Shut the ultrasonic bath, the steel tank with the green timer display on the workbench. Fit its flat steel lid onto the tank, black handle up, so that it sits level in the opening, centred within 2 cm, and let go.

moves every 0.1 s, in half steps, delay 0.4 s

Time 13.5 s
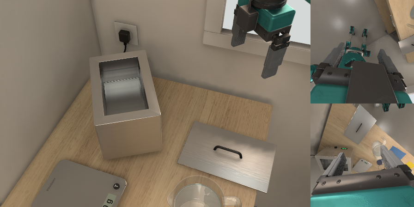C548 R546615382500600500540500408094e604596352 L588640281500600500459500591094e627618228

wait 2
R499502501500498500500
R496506502501494501500
R494512503503490503496
R493516505503488503500
R493522507502486504495
R492528509503482506500
R493530507506478505497
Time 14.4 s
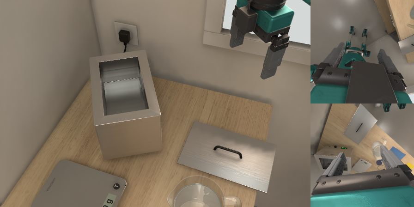C548 R546616382499600501543501410094e604596351 L588640281500600500459500591094e627618228

R493532507506476505500e510498477
R495534509505476507496e507500471
R493536510506474508500e506502470
R495538512506474508497e505504474
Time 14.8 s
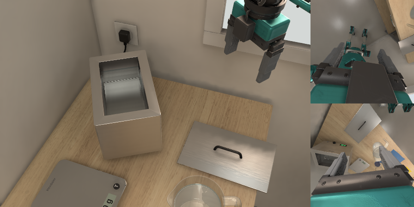C548 R544622384496600503554505416084e606595349 L588640281500600500459500591094e627618228

R496540513506472508500e505504474
R499540513507472507496e505504474
R500538508507472507500e503504476
R499538507506472508497e502504477
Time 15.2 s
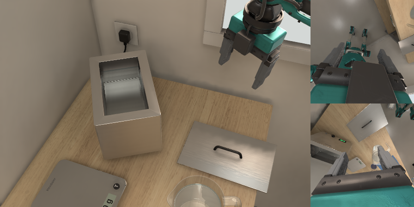C548 R543630386489599506569512429077e607595344 L588640281500600500459500591094e627618228

R500538508506472508500e506502484
R503538508506472508497
R505538507506472508500
R503538506507472507496e507500490
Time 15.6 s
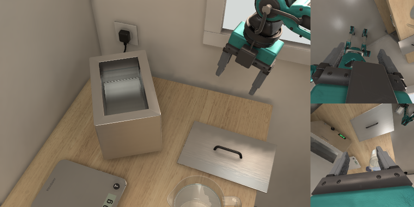C548 R542638388482598508582519446070e608596338 L588640281500600500459500591094e627618228

R503538506507474507500e504500490
R506538505505474507497e506498497
R507538507505472507500e504500498
R507538507506472508496e501500499
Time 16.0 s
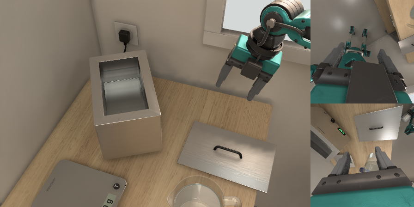C548 R543647390474596507590527466064e611596336 L588640281500600500459500591094e627618228

R506538505507472507500e501500499
R507538504507472507497e499500501
R509538505506472508500e496500504
R509538508506472508496e495500509
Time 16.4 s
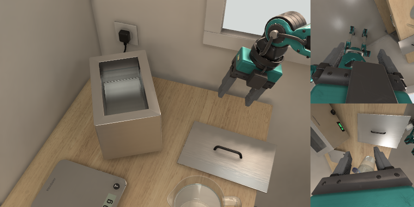C548 R544656391468594505594533487057e612596335 L588640281500600500459500591094e627618228

R509538508507472507500e495498512
R512538505506472508497e495498514
R511538502506472508500e495498517
R511540502507472507500e492498520
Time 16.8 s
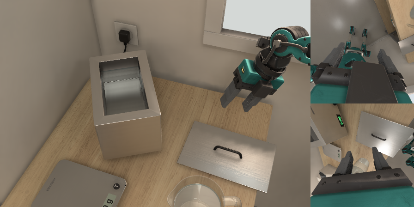C548 R546664392461592502592539509050e612596335 L588640281500600500459500591094e627618228

R509530502504478504500e494500516
R504514501
R500502500
hold
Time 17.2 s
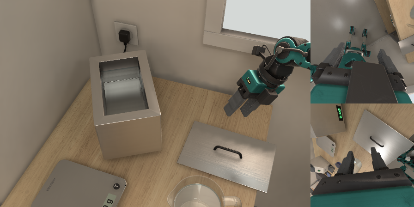C548 R548673394456590498585543530046e611595338 L588640281500600500459500591094e627618228

R500500500500500500496
R503510500503492503500e497498506
R507526501506480505496e491498516
R509538502505474507500e486500528
R509542505505474507496e483504533
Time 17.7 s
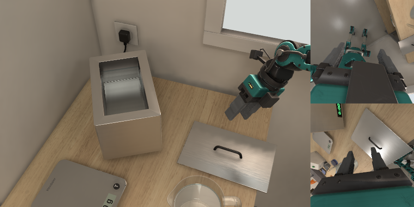C548 R549676394455589496582544536046e610595341 L588640281500600500459500591094e627618228

R510542504506472508500e482504532
R511540499506472508497e480506528
R511538497506472508500e479508526
R508536497507474507497e476510524
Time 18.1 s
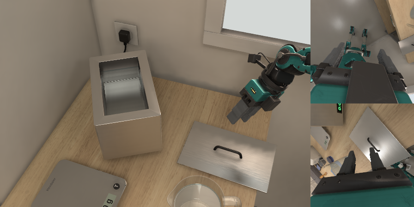C548 R550681394452588492575545548040e608595344 L588640281500600500459500591094e627618228

R508534497506476505500e473512518
R510532492505476507500e471514514
R510528492505478507500e469516510
R507524493504480504497e468518506
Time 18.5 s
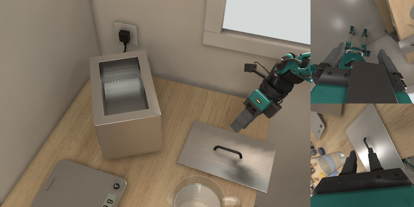C548 R552690394449585485561547564033e604596351 L588640281500600500459500591094e627618228

R504520496503484503500e476516505
R504518496503488503500e488508510
R503512497503492503500
R501506496501494501500
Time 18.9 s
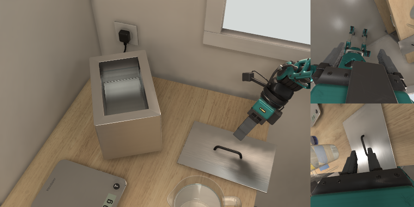C548 R554697393448583480546547576030e597599354 L588640281500600500459500591094e627618228

R500504497
hold
hold
R500500500500500500491
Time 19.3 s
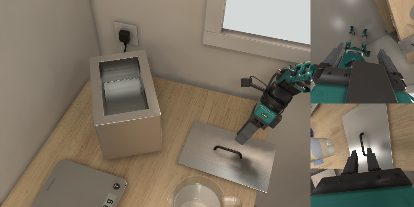C548 R555701392449583477537546581027e594601356 L588640281500600500459500591094e627618228

hold
R499504499499500501500
R493508499
R489512498
R486516498500500503500
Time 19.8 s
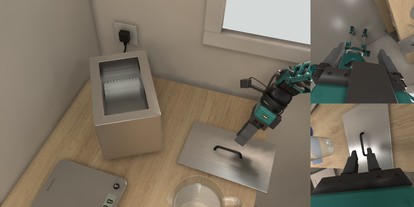C548 R555701392449583476536546582027e593602356 L588640281500600500459500591094e627618228

R487518499
R489516498500502503500
R487516494
R487516494499500501500
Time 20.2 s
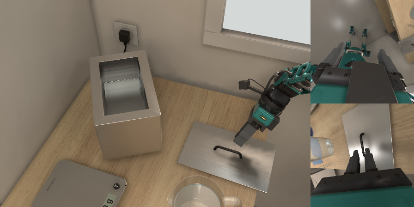C548 R554703391448582476535546581018e592602358 L588640281500600500459500591094e627618228

R486516495497500503500
R487516496
R490516496
R491512498500500503500
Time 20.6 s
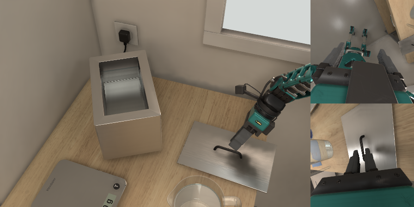C548 R551707390447581476535547581018e590604360 L588640281500600500459500591094e627618228

R494506497
R499502499
hold
hold
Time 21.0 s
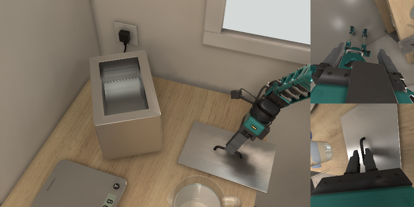C548 R548711389446580475534548580018e588606362 L588640281500600500459500591094e627618228

R500502500500502500495
R499502501500500500482
R499502501
hold
R500502500
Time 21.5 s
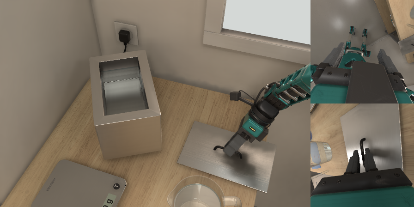C548 R547711389445579475534549580018e587607363 L588640281500600500459500591094e627618228

hold
hold
hold
hold
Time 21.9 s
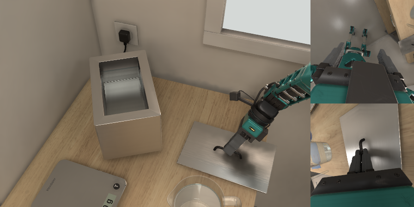C548 R547712389445579475534549580007e587607363 L588640281500600500459500591094e627618228

R500498500 L500496500
R500488500e501486501 L500486500e500486500
R500472500e500470503 L500472500e500472500
R500458500e501460501 L500460500e500460500
R500448500e505454494 L500452500e502456504
R500448500e505454494 L500452500e502456504
R500454500e503456497 L501454499e500458503
R500458500e501458499 L500458500e500460500
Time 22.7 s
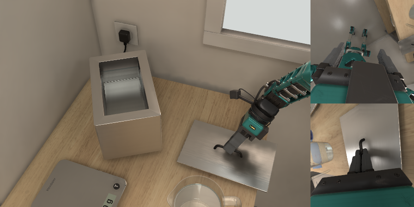C548 R547709389445580475534549580007e587604363 L588637281500600500459500591094e627615228

R500460500e500460500 L500462500e500460500
R500462500e500460500 L500464500e500462497
R500460500e500460500 L501462499e500462500
R500460500e500460500 L500460500e500462500
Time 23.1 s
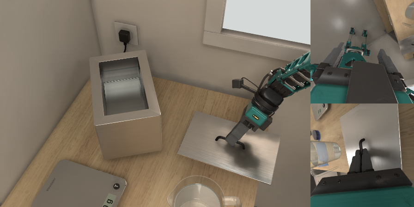C548 R547698389445580475534549580007e588594362 L588626281500600500459500591094e627605229

R500460500e500460500 L500462500e500460500
R500464500e499460501 L500464500e500462497
R500470500e496464507 L500470500e498464493
R500482500e495476509 L500484500e498476493
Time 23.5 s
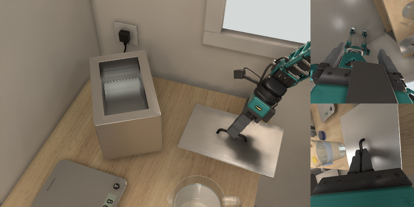C548 R547689389445580475534549580007e588585362 L588617281500600500459500591094e627597229

L500496500
hold
hold
hold
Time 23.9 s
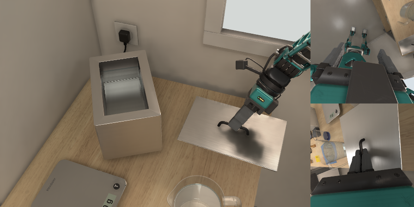C548 R547681389445579475534549580007e587577363 L588609281500600500459500591094e627588228

hold
R500492500500502500500
R500486500500504500500
R501478499500506500500
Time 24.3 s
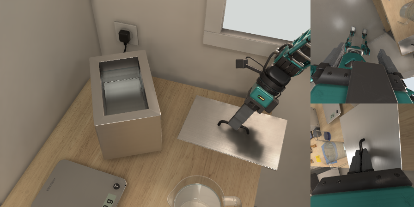C548 R547681389445579475534549580007e587576364 L588609281500600500459500591094e627587228

R501470499500508500500
R499462501500510500500
R496454504500512500500
R493446505500514500500
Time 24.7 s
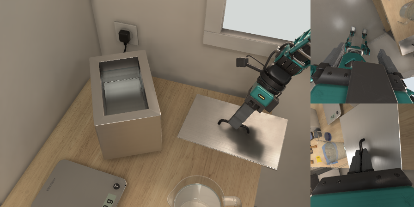C548 R547679389444580476535549580007e588575362 L588609281500600500459500591094e627587228

R489440506500516500500
R479442511499516501500
R468446514499516501500
R460450517500518500500e506500473 L500500500
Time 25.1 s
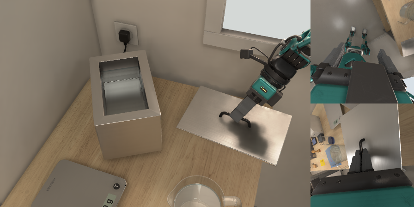C548 R547671390443580480541549577007e592571356 L588609281500600500459500591094e627587228

R454456520500518500500e498506479
R450466522501518501500e487512485
R447476525501518501500e478516491
R443482527500518500500e473518497
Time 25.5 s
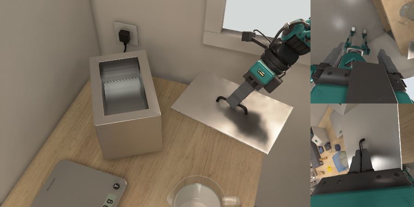C548 R542659392441579487550549571007e597569346 L588609281500600500459500591094e627587228

R442488528500516500500
R442490525499516501500
R443492524499518501500
R444494525501518501500
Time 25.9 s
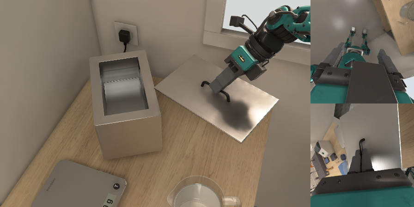C548 R531651397440580496560549563007e594571343 L588609281500600500459500591094e627587228

R446496526501518501500
R443498527500518500500
R442498525500516500500
R440500524501516501500
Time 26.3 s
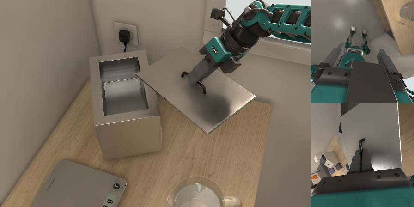C548 R518649403440580503568549554007e587577343 L588609281500600500459500591094e627587228

R443500524501518501500
R444502522501518501500
R443508524500518500500
R442512525500518500500
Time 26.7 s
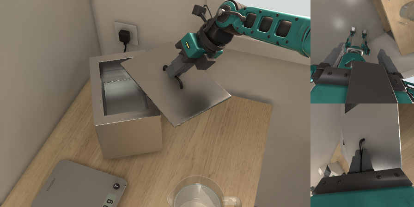C548 R505649408441580511575549545007e578585345 L588609281500600500459500591094e627587228

R443514527500516503500
R447516525500516503500
R451516523501516501500
R456518522501514501500
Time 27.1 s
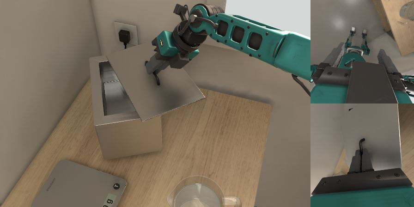C548 R492650414444580520581548534007e570595348 L588609281500600500459500591094e627587228

R461522519499514501500
R472524515499512501500
R479522511500508500500
R485514508501506501500
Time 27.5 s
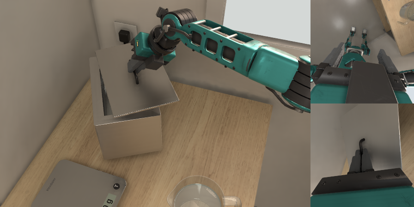C548 R480654419446580527584548524007e564607355 L588609281500600500459500591094e627587228

R492508506
R497502503
R500500500
hold
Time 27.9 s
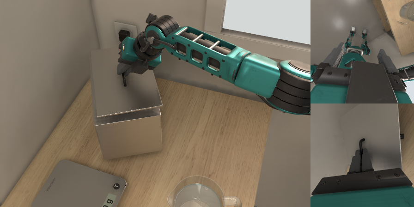C548 R473660423449580531586549516007e562617363 L588609281500600500459500591094e627587228

hold
hold
hold
R500496500
hold
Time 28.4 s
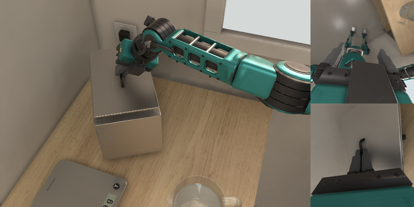C548 R472661423449580532586549515007e561619365 L588609281500600500459500591094e627587228

R500496500500502500500
hold
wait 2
R503504500
R503508500
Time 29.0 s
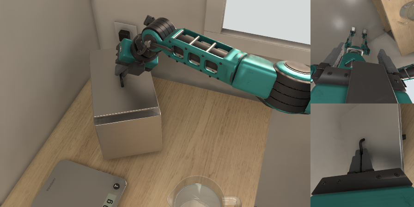C548 R472661423449580533586549515007e561619365 L588609281500600500459500591094e627587228

R500508500
R500510500
R503512500
R503510500
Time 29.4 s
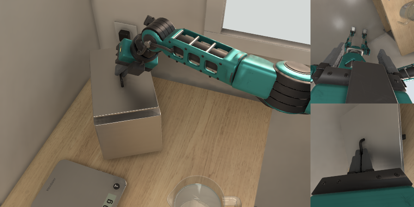C548 R472661423449580533586549514007e561619365 L588609281500600500459500591094e627587228

R500510500
R500510500
R500508500
R500504500
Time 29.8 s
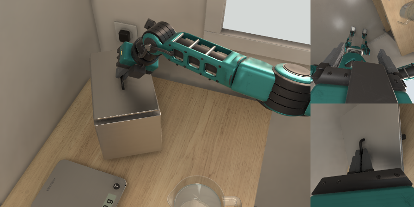C548 R472664423449580533586549514007e561620364 L588609281500600500459500591094e627587228

R500502500
R500502500
R500502500
R501502499
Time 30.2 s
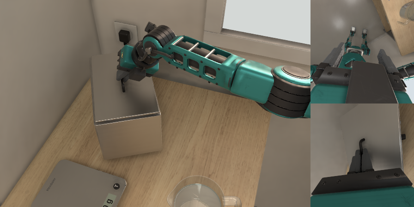C548 R472666424449580533586549514007e561621364 L588609281500600500459500591094e627587228

hold
hold
hold
R500502500499500499515
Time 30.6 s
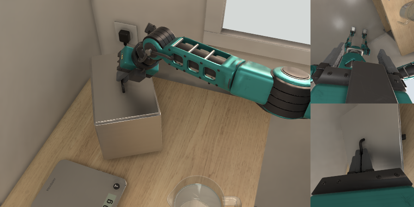C548 R472667424449579533586549515007e561621364 L588609281500600500459500591094e627587228

R500502500499500499509
hold
hold
hold
hold
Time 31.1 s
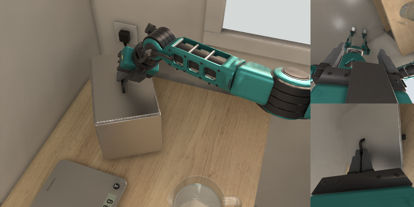C548 R472667423449579533586549515007e561621364 L588609281500600500459500591094e627587228

R501498499
R504494498
R508486494
R514476494
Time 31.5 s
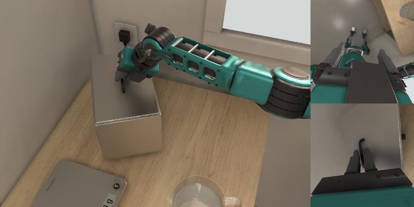C548 R472667424449580533586549514016e561622364 L588609281500600500459500591094e627587228

R519470491500500500508
R524464489
R523462486500500500522
R523462483
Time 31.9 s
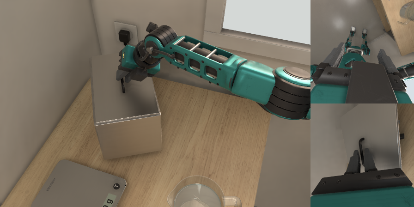C548 R474665423449580533586549514016e561620362 L588609281500600500459500591094e627587228

R520460484500500500519
R521460486
R522460488500500500519
R521460486
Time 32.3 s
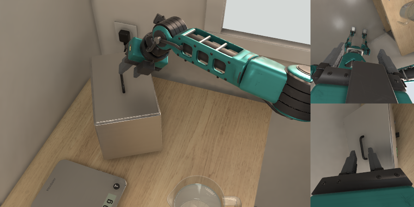C548 R479657420449580533586549514037e562613355 L588609281500600500459500591094e627587228

R521462486501500499519
R522464491
R519466491499500499519
R517470491
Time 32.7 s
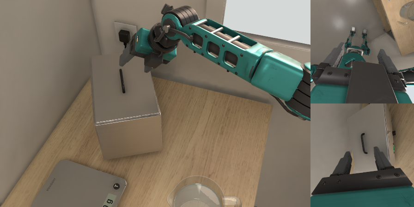C548 R483648417449579532586550514065e565606349 L588609281500600500459500591094e627587228

R514476494500500500500
R508484497
R503492500
R500498500
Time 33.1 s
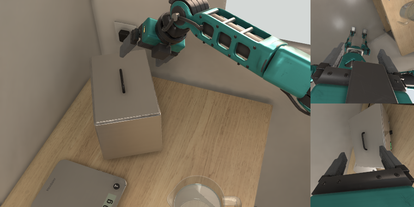C548 R488640414449580532586549515093e568600345 L588609281500600500459500591094e627587228

hold
hold
hold
hold
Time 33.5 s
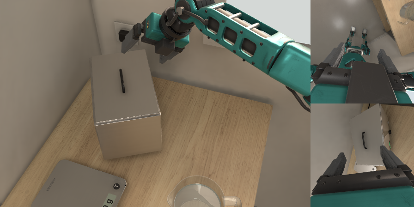C548 R489637414449580533586549515094e569598344 L588609281500600500459500591094e627587228

R500502500
hold
hold
hold
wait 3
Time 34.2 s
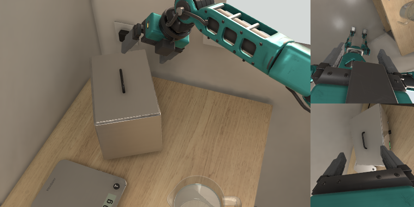C548 R489637414449580533586549515094e569598344 L588609281500600500459500591094e627587228

hold
hold
hold
hold
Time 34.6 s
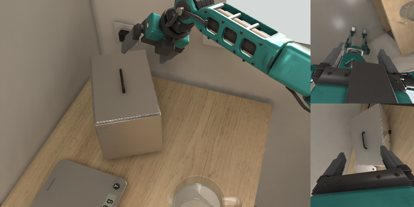C548 R489637414449580533586549515094e569598344 L588609281500600500459500591094e627587228

hold
hold
hold
hold
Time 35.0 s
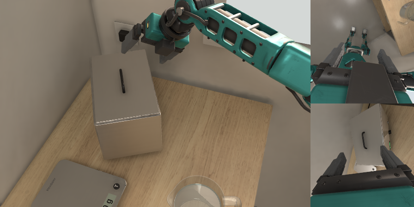C548 R489637414449580533586549515094e569598344 L588609281500600500459500591094e627587228

done
